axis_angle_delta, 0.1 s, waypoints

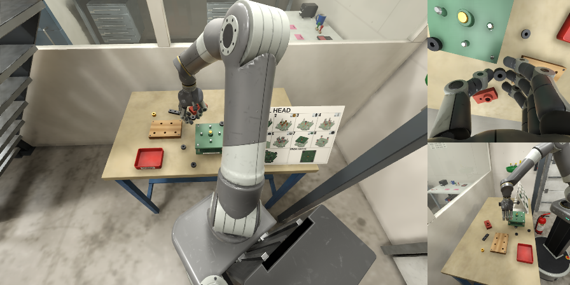R 556 -163 154, 0 0 -100, 37 93 0, 23, tips 0 -22 176, 30 17 177, 0 24 179, -30 18 177. Base. Head -36 55. Camera -2 114 795, 46 -34 -82, -59 -81 0

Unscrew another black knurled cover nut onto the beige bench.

position: 0.6 0.2 -0.2; rotation: 0.00 0.00 -1.00 14.4; gripper: 0.9; thumb: 0.0 0.5 -0.2; index: 0.0 0.0 0.0; middle: 0.0 -0.9 -0.2; ring: 0.0 0.0 0.0
base: 0.0 0.0 0.0
head: 0.3 0.0
